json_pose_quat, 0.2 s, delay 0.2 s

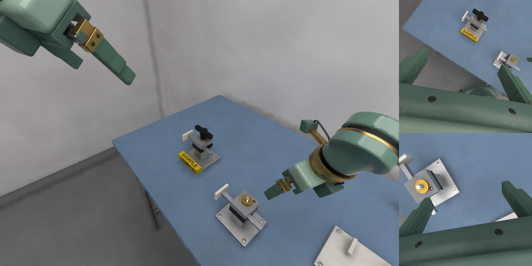R 440 -171 1004, 28 17 -94, 49 -87 -1, 108. L 417 206 1280, 55 -18 -81, -35 -94 -3, 110. Base. Camera 155 11 1376, 77 10 -63, 13 -99 0
{"right": {"position": [0.440, -0.171, 1.004], "rotation": [0.047, -0.953, -0.252, -0.162], "gripper": 0.108}, "left": {"position": [0.417, 0.206, 1.280], "rotation": [0.038, 0.936, -0.175, 0.302], "gripper": 0.110}, "base": [0.000, 0.000, 0.000]}

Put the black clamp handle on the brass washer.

{"right": {"position": [0.458, -0.274, 1.005], "rotation": [0.023, -0.978, -0.164, -0.125]}, "left": {"position": [0.418, 0.206, 1.280]}}
